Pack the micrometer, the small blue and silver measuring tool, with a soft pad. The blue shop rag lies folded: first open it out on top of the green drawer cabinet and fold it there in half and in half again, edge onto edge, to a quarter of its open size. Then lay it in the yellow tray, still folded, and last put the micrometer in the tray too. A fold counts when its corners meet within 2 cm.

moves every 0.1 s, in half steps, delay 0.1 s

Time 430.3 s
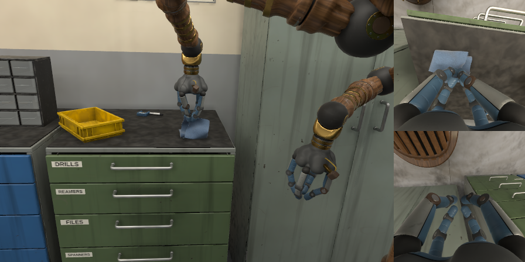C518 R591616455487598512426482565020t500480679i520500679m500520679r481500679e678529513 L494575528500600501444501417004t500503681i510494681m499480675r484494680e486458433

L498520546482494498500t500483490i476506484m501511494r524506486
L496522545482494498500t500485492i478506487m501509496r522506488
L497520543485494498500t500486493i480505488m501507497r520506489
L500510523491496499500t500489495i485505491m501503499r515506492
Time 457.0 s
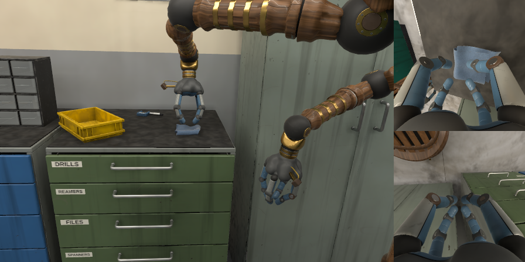C518 R573631470487599511426483565020t500480679i520500679m500520679r481500679e670532508 L493580538502595469425522562055t500538679i537500678m500463679r462500678e493478461

L486500503510512504500
L469504509519524507500
L464504509524526507500
L464504509525526508500
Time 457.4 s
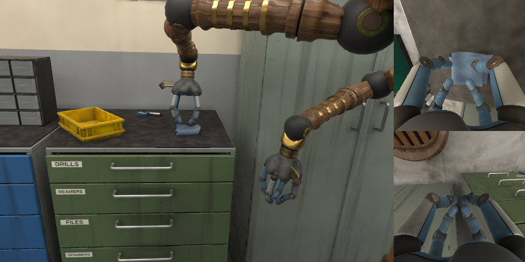C518 R573631470487599511426483565020t500480679i520500679m500520679r481500679e670532508 L487581541495598481434512574055t500538679i537500678m500463679r462500678e491477455

L463506510524528510500
L463506510523528509500
L466508510524526507500
L469510509524524507500e486510458
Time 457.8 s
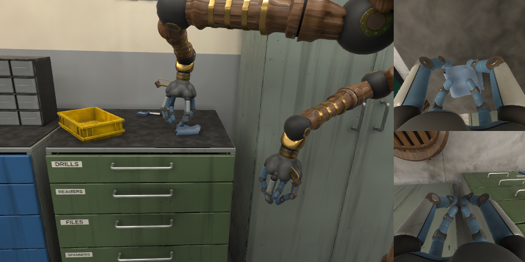C518 R573631470487599511426483565020t500480679i520500679m500520679r481500679e670532508 L478583544487599500451494587055t500537679i537500678m500463679r462500678e486478446

L481520505516516505500
L493526500508508502500
L502526501
L504520498
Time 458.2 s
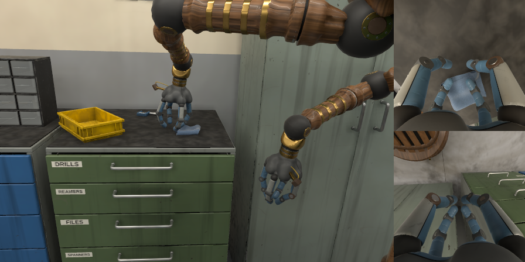C518 R573631470487599511426483565020t500480679i520500679m500520679r481500679e670533509 L475589546485599508458486590055t500537679i537500678m500463679r462500678e485481442

L504508498
L504504498r500500501
Lr500500501
Lm499498501
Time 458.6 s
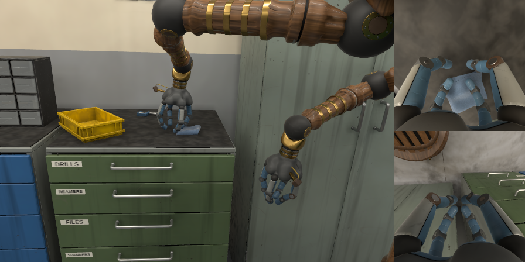C518 R573631469487599511426483565020t500480679i520500679m500520679r481500679e670533509 L476590546485599509458486590054t500537679i537500678m501464678r464500678e485482442

Lt500503500i503500500m499495501r495500501
L499502497500496500500t500509500i509500500m499487501r488500502
L497502501500492500500t500514500i514500500m499479501r480500501
L499502502499492502500i513500500m499477501r478500501
L499502502499492502500t500507500m500479501r479501501
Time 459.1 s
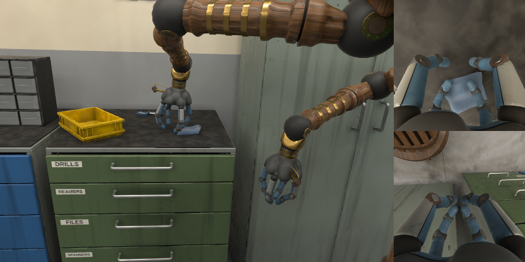C518 R573631469487599511426483565020t500480679i520500679m500520679r481500679e670533509 L475590546485599508454486588078t500550679i549500679m499453677r453499678e485482443

L499504502501492503500m501482501r483501501
L500504500501494503500t500501500r487502502
L498504499499494502500m502489502
L497504501499494502500r493502502
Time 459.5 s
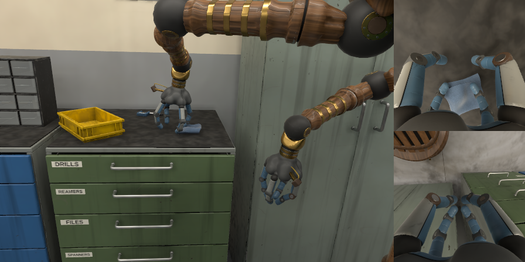C518 R573631469487599511426483565020t500480679i520500679m500520679r481500679e670533509 L474589547485599507450486586090t500553679i553500679m499443677r443498678e486482444

L497504501499494502500m502493503r494503502
L497504501501494503500m502495503r495504502e504504512
L496504502501494503500m503497503r497505503e505504515
L496506502501494503500m503499502r498504502e505506515
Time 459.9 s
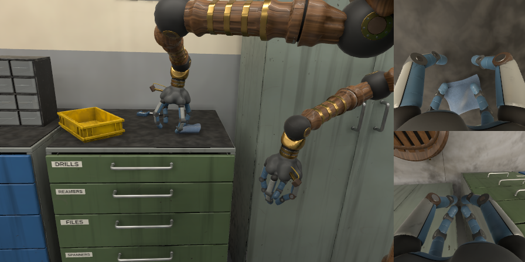C518 R573631469487599511426483565020t500480679i520500679m500520679r481500679e670533509 L473589548485599506447487584093t500553679i553500679m499440679r441500679e486482446

L497508501501496503500m503501501r501503501
Lm502501501r501503501
Lm501502501r501502501
Lm501502501r501501500
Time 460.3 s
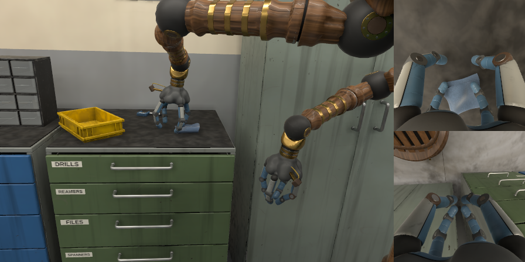C518 R573631469487599511426483565020t500480679i520500679m500520679r481500679e670533509 L473589548485599505445487583089t500553679i553500679m501444680r444502680e487482447

L502506497m500502501r501500500
Lr502500500
L501504498m499501500r502499500
L502494497r502498500
L504480498m498500500r502498500
L511464497r502498500
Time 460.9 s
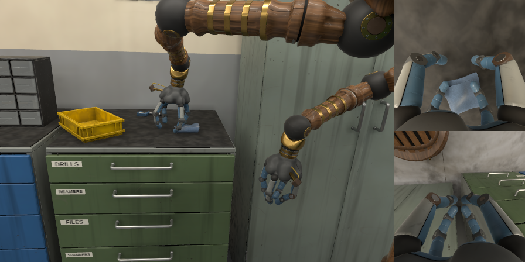C518 R573631470487599511426483565020t500480679i520500679m500520679r481500679e670533509 L472588548484599505446487583086t500553679i553500679m501447680r446501679e486481446

L515456498m499500499
L511470497r500500499
hold
hold
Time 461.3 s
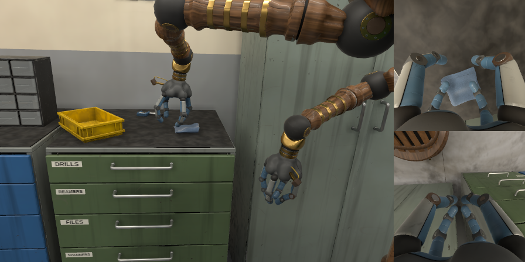C518 R573631469487599511426483565020t500480679i520500679m500520679r481500679e670533509 L474582548483598506446486583086t500553679i553500679m500447679r448500679e486478445

L503498499
hold
hold
hold
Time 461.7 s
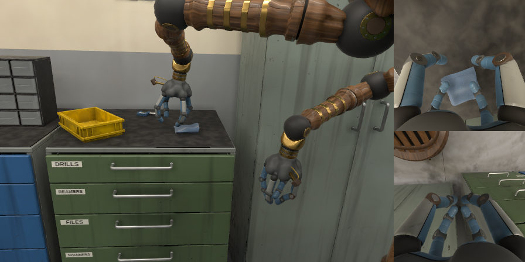C518 R573631469487599511426483565020t500480679i520500679m500520679r481500679e670533509 L474582548484598506446486583086t500553679i553500679m500447679r447500679e486478445

L504496498
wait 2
L508496498494488494500t500497500i498500500m500502500r502500500
L513494498490478489500t500491500i492500500m500508500r508500500e512508533
L519494500490478489500t500488500i489500500m500512500r511500500
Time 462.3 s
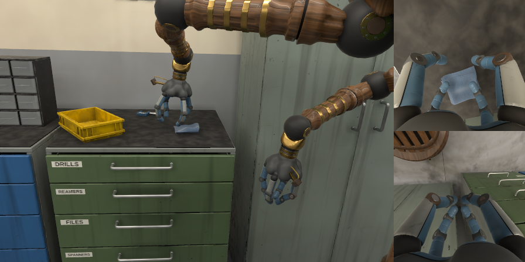C518 R573631469487599511426483565020t500480679i520500679m500520679r481500679e670533509 L475581548487599502440490579084t500551679i552500679m500448679r448500679e488478448

L519496500490478489500t500488500i489500500m500512500r511500500
L519498500488476488500t500494500i488500500m500511500r511500500
L517498499488476488500t500495500i495500500m500505500r504500500
L518500497490476489500t500497500i495500500m500505500r505500500
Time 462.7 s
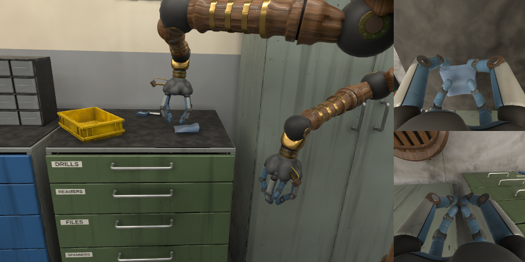C518 R573631470487599511426483565020t500480679i520500679m500520679r481500679e670533509 L479581548496600492426502568057t500538679i539500679m500462679r461500679e490481454

L518500497490478489500t500496499i497500499m500504499r503500499
L518498497488478488500t500492497i489500496m500511496r511500496e518518537
L520498498489476487500t500498500i499500500m500502500r501500500
L519498500490476489500t500502501m500498501
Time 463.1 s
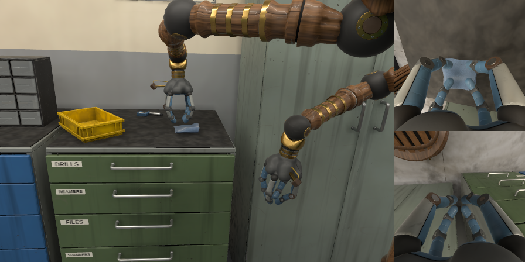C518 R573631469487599511426483565020t500480679i520500679m500520679r481500679e670533509 L483582548507598484416514553043t500532677i532500677m500469677r468500677e492484459

L517498499490480489500
L513498498494488494500
hold
L502496497500500500500
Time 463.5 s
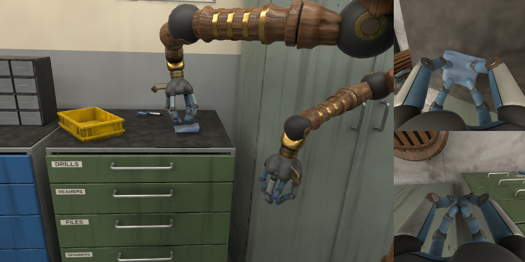C518 R573631470487599511426483565020t500480679i520500679m500520679r481500679e670533509 L486582548515597480411522540050t500535679i535500678m500465679r465500678e493486462

hold
L501500498
L501512498
L502524497
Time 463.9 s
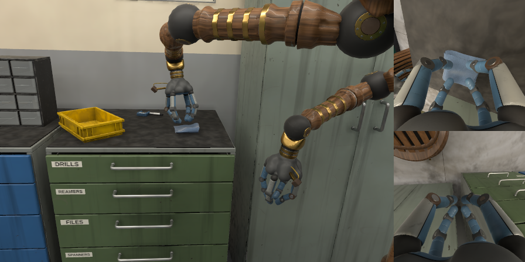C518 R573631469487599511426483565020t500480679i520500679m500520679r481500679e670533509 L486582548516597480411523541051t500535679i535500678m500465679r465500678e494487462

L500526496501500498500
L500522496e506518509
L502516497e508510514
L504510498e508510514
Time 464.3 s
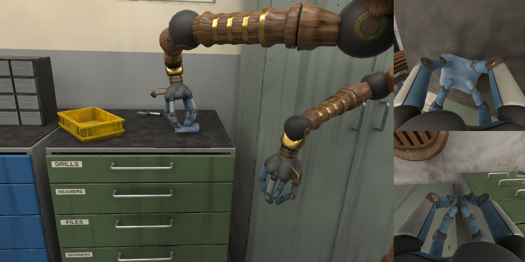C518 R573631470487599511426483565020t500480679i520500679m500520679r481500679e670533509 L486588547517597480412523541051t500535679i535500678m500465679r465500678e494490462

L504504498e505514510
hold
L502502497
Lt500502501
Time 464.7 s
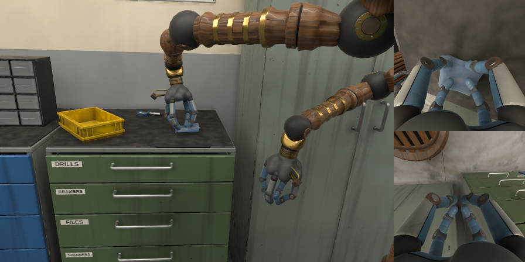C518 R573631469487599511426483565020t500480679i520500679m500520679r481500679e670533509 L486589547516597481412523541049t500534678i535500678m500465679r465500678e494490462

Lt500500501i498500500m500502500r502500500
L501502498499498502500t500494501i493500500m500508500r507500500
L500502500499496502500t500497499i494500498m500506498r506500498
L500502500498496499500t500486493i477500489m500523489r522500489
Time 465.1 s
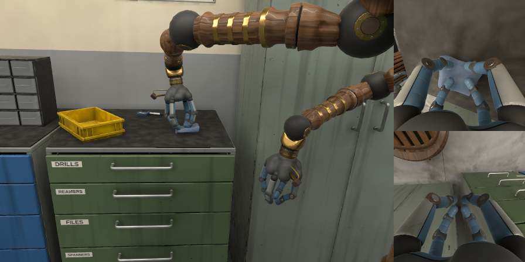C518 R573631469487599511426483565020t500480679i520500679m500520679r481500679e670533509 L485589548515597481411522539038t500528678i530500678m500470678r469500678e494491463

L498502499499496497500t500477486i464500478m500535478r536500478
L497500501501494498500t500475486i465500477m500535477r535500477
L497496501501494498500t500486492i480500487m500520487r520500487
L497496501501494498500t500490495i484499491m500517490r516499491
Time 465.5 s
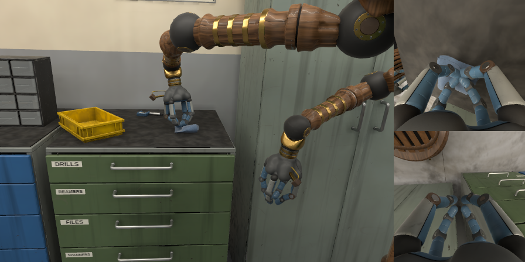C518 R573631470487599511426483565020t500480679i520500679m500520679r481500679e670533509 L484590549518597481410524536003t500513669i509501667m500491667r491501667e495492463

L498498499501492498500i485499491r515499491
Lt500490495i485499491m500516490r515499491
L501498498t500514508i516499510m500484510r483499510
Lt500505504i504499505m500497504r496498505
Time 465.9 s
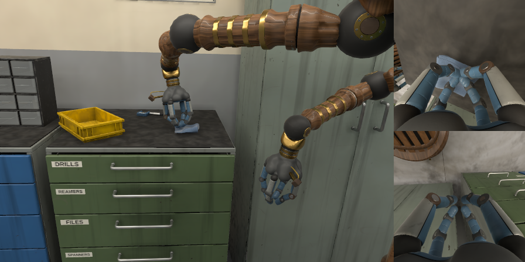C518 R573631470487599511426483565020t500480679i520500679m500520679r481500679e670533509 L484590549519596482409524533006t500515672i510501670m500489670r490501670e495493463

Lt500510506i515499509m500486508r485499509
Lt500506504
Lt500507504r492500504
L502494497m500496502
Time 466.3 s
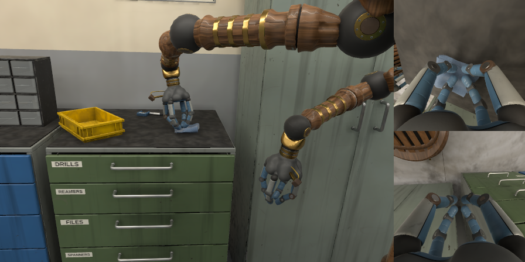C518 R573631469487599511426483565020t500480679i520500679m500520679r481500679e670533509 L484590549519597482409524533026t500522677i524500679m500477678r477500678e495493463

L499492497t500506503r497500501
L498490499t500506503
L498490499t500504502r499500500
L501492498
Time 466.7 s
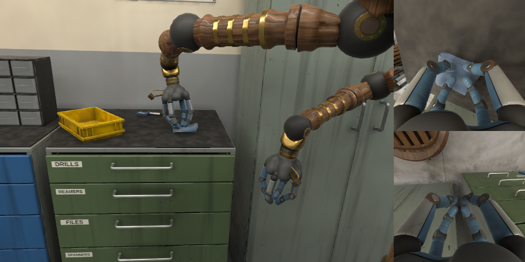C518 R573631470487599511426483565020t500480679i520500679m500520679r481500679e670533509 L483588549519597482409524533033t500528681i525500679m500475679r474500679e494492463

Lt500499499r501500500
Lt500497498
hold
Lt500498499
hold
hold
L502498497
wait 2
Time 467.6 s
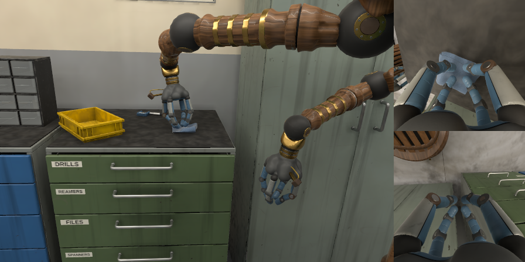C518 R573631470487599511426483565020t500480679i520500679m500520679r481500679e670533509 L483588549519596482409524533030t500525679i525500679m500475679r475500679e494492463

L501496498t500502500i503500500m500498500r498500500
L499494497t500508500i508500500m500492500r492500500
L498494496t500509500i510500500m500490500r490500500
L498492496t500507500
L501486498
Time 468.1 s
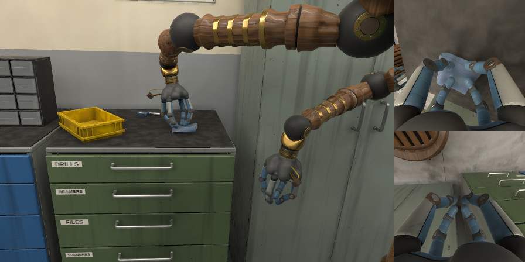C518 R573631470487599511426483565020t500480679i520500679m500520679r481500679e670533509 L482588549519596482409524533048t500534679i533500679m500467679r467500679e494492463

L504478498
L510468495500502500500
L515462491501506503500
Re500500500 L522470483503516507500e492472483
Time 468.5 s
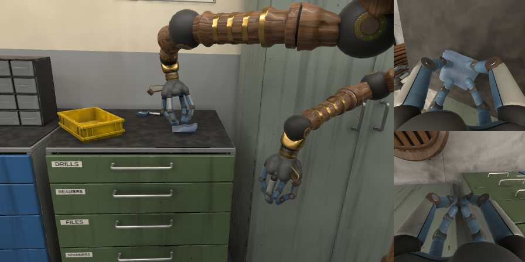C518 R573631470487599511426483565020t500480679i520500679m500520679r481500679e670533509 L483582548518597482409523535050t500535679i535500679m500465679r465500679e493488461

L530482474506526509500e486472473
L533488469506528509500e486474473
L531488468506528509500
L531488468506530509500
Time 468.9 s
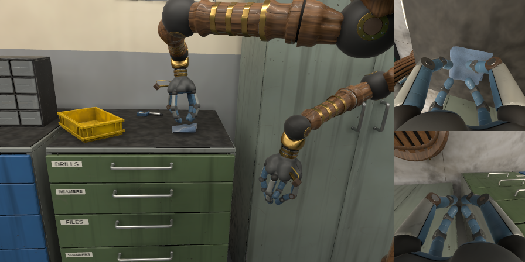C518 R573631470487599511426483565020t500480679i520500679m500520679r481500679e670533509 L489579542507599484417515554050t500535679i535500679m500465679r465500679e489480453

L530490469505528508500
L520492482504516505500
hold
L502498497498500499500
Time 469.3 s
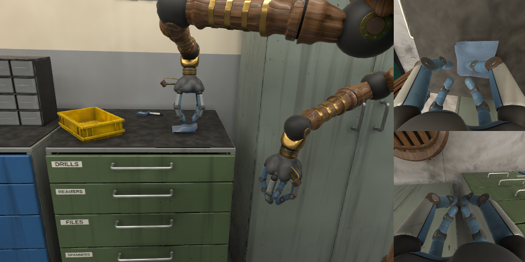C518 R573631469487599511426483565020t500480679i520500679m500520679r481500679e670533509 L493578538501599487425509565050t500535679i535500679m500465679r465500679e488477448

L501498498
L501498498500500500500
L503500502503500499500
L501510522510500492500e501524510
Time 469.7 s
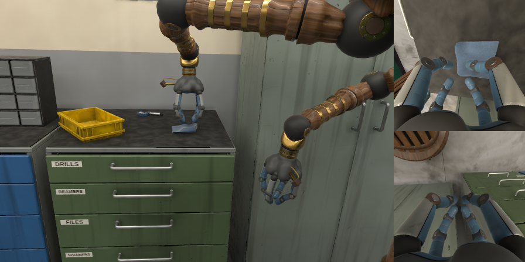C518 R573631470487599511426483565020t500480679i520500679m500520679r481500679e670533509 L493578539501599487425510565050t500535679i535500679m500465679r465500679e488477448

L499524544517498484500e502542513
L499530551519498481500
L500530547518498483500
L497524528512500491500
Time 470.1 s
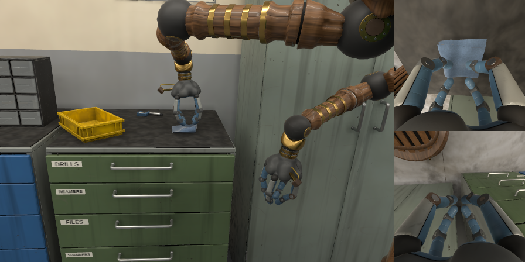C518 R573631470487599511426483565020t500480679i520500679m500520679r481500679e670533509 L493585550515599499425512566050t500535679i535500679m500465679r465500679e488487449

L496520507
L498514499
L499510497502500504500
L501506498
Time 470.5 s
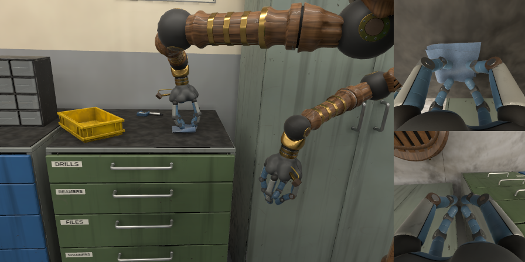C518 R573631469487599511426483565020t500480679i520500679m500520679r481500679e670533509 L492589551515599501426510566050t500535679i535500679m500465679r465500679e488491449

hold
hold
hold
L499498497498500503500
L498500496500500504500
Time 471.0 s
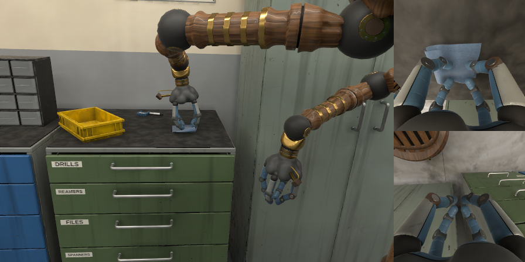C518 R573631469487599511426483565020t500480679i520500679m500520679r481500679e670533509 L492589551514599501426510566050t500534679i535500679m500465679r465500679e488491450

L495500497m501500500
L490498496
L488498497
L489498498t500501501
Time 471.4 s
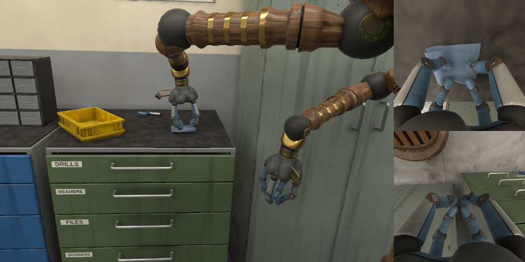C518 R573631469487599511426483565020t500480679i520500679m500520679r481500679e670533509 L489589551512599501426509566049t500534679i535500679m500465679r465500679e488491449

L492498498m500499500e504500512
L492498498t500502501
L495498497
hold
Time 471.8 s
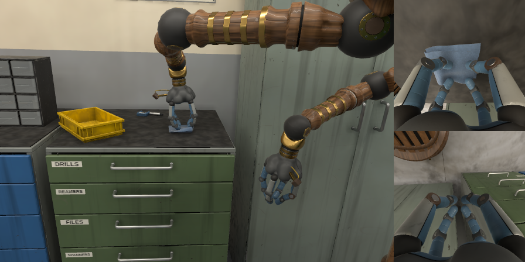C518 R573631470487599511426483565020t500480679i520500679m500520679r481500679e670533509 L487589551513599501426509566050t500534679i535500679m500465679r465500679e488490450

hold
L499486497t500502500
L495472497499498502500m499500500
L487464499499494502500
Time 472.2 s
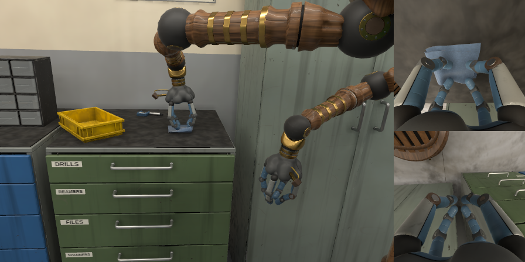C518 R573631470487599511426483565020t500480679i520500679m500520679r481500679e670533509 L486588551512599501425509566052t500536679i535500679m500465679r465500679e488489449

L479464499502490501500t500499500
L480476497503480502500
L485490498502472504500e500492500
L488498500504468505500
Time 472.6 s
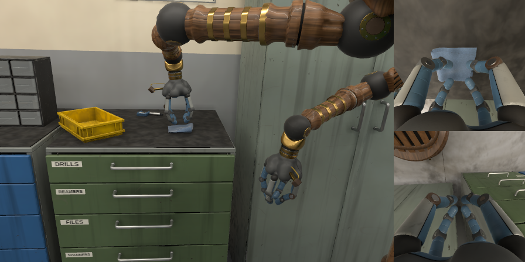C518 R573631469487599511426483565020t500480679i520500679m500520679r481500679e670533509 L482582551510599503418507557051t500535679i535500679m499465679r465500679e487486447

L487498502504466505500
L484498500504466505500
L487498499504468505500
L487498499504468505500e501494503
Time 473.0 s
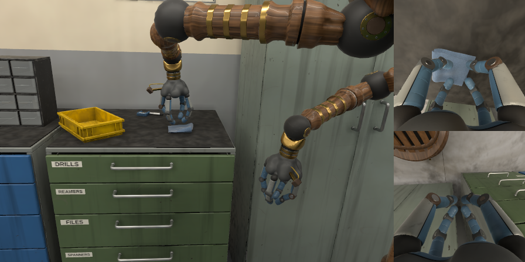C518 R573631470487599511426483565020t500480679i520500679m500520679r481500679e670533509 L478582552505600508406502534051t500535679i535500679m499465679r465500679e486485445

L486498501503466507500e503490507
L486498501503466507500e502496504
L487500499504468505500e501498505
L486498501506468506500
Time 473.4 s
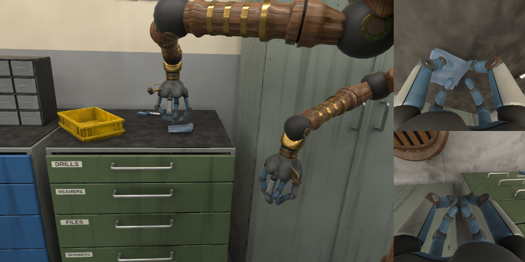C518 R573631470487599511426483565020t500480679i520500679m500520679r481500679e670533509 L474583552499599511400498508051t500535679i535500679m499465679r465500679e486482445

L486498501504468505500
L486498501504468505500
L486498501504466505500
L487498499503466507500e506492513
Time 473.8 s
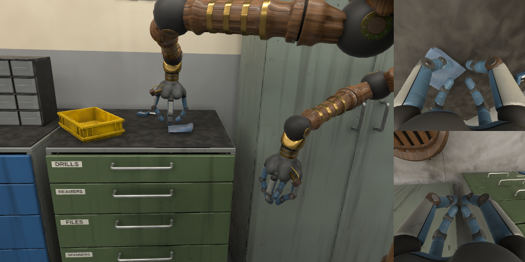C518 R573631469487599511426483565020t500480679i520500679m500520679r481500679e670533509 L470583553492599513402495482051t500535679i535500679m499465679r465500679e486481445

L488498500503470507500e507494516
L495498501502482504500e505500510
hold
hold
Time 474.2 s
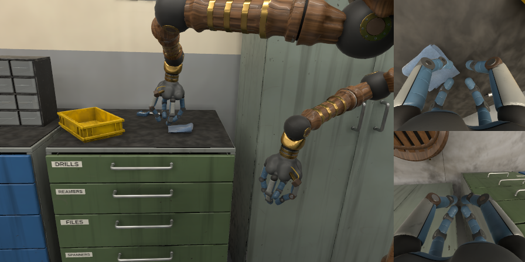C518 R573631470487599511426483565020t500480679i520500679m500520679r481500679e670533509 L467584553487598513407492464051t500535679i535500679m499465679r465500679e487479446

hold
L504512498504502498500
L504526498507502497500
L502528497m501500500
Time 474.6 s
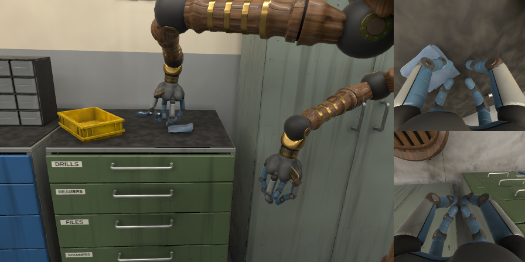C518 R573631469487599511426483565020t500480679i520500679m500520679r480500679e670533509 L468587554488598515406494465051t500535679i535500679m499465679r465500679e486481445

L504520498503500499500
L504510498
hold
Li502499501
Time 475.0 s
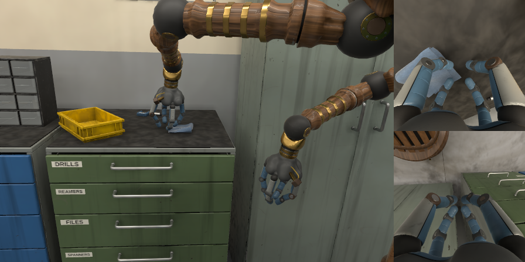C518 R573631469487599511426483565020t500480679i520500679m500520679r481500679e670533509 L468590553489598516406495465051t500535679i533501678m500465679r465500679e486484444

hold
Lt500497500i499499501m500502500r503500500
L502500497499500502500t500495500i497499501m500504500r505500500
L503500495496498502500t500494500i497500501m500504500r505500500
L503500495499498502500t500494500i497500501m500504500r505500500
L503500495502498501500i497500501m500504501r505500500
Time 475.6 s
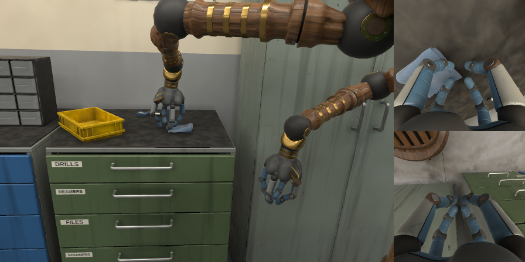C518 R573631469487599511426483565020t500480679i520500679m500520679r481500679e670533509 L468590553488598514407494464042t500530679i530500678m500468679r469500679e486483445

L502500492502496501500m500504501
L504500490503496499500t500497499i498500499m501503499r504500498
L502502492501496498500t500500499i500499501m501503500r501500500
L501500494t500501500i501499501
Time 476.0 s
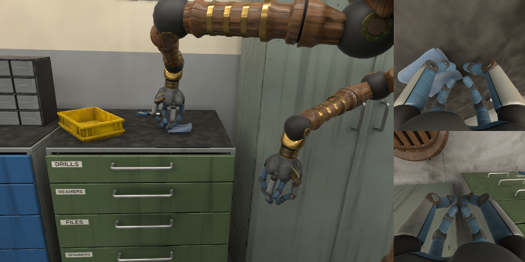C518 R573631469487599511426483565020t500480679i520500679m500520679r481500679e670533509 L468590552488598516408495462033t500526679i525500678m499473679r474500678e485483443

hold
L504500498502500501500m502501500
Li503500501
L502500497
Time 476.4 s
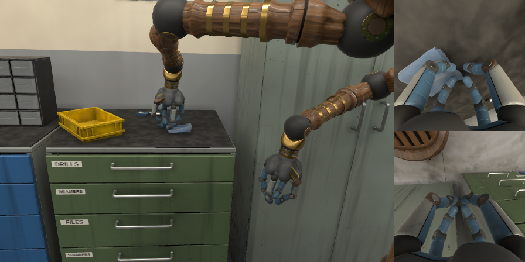C518 R573631470487599511426483565020t500480679i520500679m500520679r481500679e670533509 L468590552488598516408495461033t500527679i525500678m499474679r474500679e485483443

Lm502500500
Lt500502500i506499502m502497500r497500500
L504494498t500505500i510499502m502493500r494500500
L504488498i512499502m502492500e503494507
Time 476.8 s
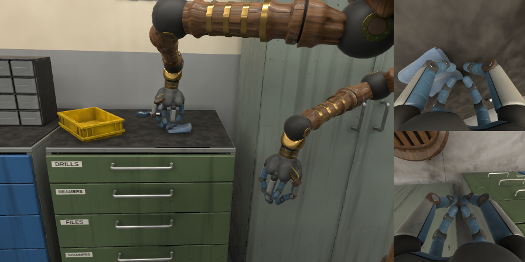C518 R573631470487599511426483565020t500480679i520500679m500520679r481500679e670533509 L468590552488598516408495461035t500528679i526500678m500474678r472500679e485483442

L505472496i510500501m501493500e502482504
L506456494m499498500
L509456489497508501500i498500499
L514468485494516499500i496500499
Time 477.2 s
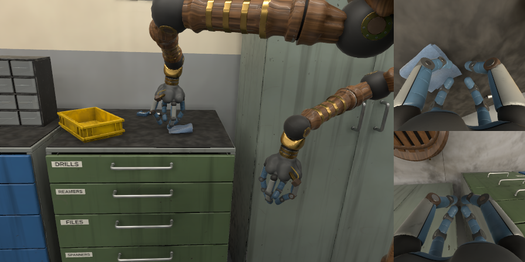C518 R573631470487599511426483565020t500480679i520500679m500520679r480500679e670533509 L469584551488598516408495462046t500532679i537500680m501467679r468500679e485478441

L514480485492524498500i495500499
L516490486490532496500
L517494484489534495500m500501500
L517496484490532496500e503506511
